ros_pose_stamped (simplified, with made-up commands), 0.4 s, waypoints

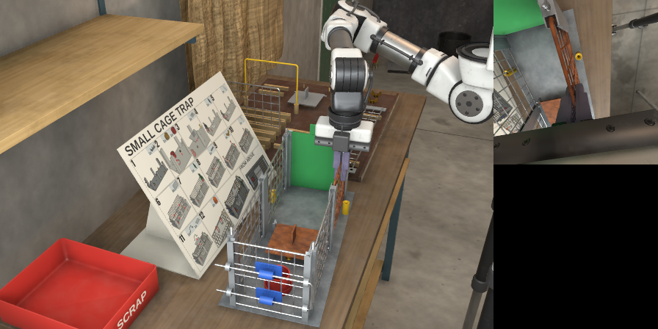R 480 274 128, 0 0 -100, -99 -11 0, 3. Base. Camera 258 1240 732, 36 -78 -51, -91 -40 -2
pose: {position: {x: 0.4802, y: 0.2741, z: 0.1281}, orientation: {x: -0.744, y: 0.668, z: -0.002, w: 0.001}}
gripper: {position: 0.0028}
base: {forward: 0.0000, left: 0.0000, turn_left: 0.000}

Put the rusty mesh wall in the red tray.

pose: {position: {x: 0.4802, y: 0.2746, z: 0.2785}, orientation: {x: -0.744, y: 0.668, z: -0.002, w: 0.001}}
gripper: {position: 0.0005}
